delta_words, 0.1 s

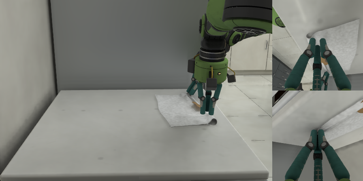R 193 328 1071, -50 87 -1, 1 0 -100, 4. L 194 304 821, 0 99 10, -96 3 -29, 12. Camera 1199, 0 29 96, 100 0 0

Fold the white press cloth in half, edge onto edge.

R right 0 close 4 L left 1 up 1 tipaway 0
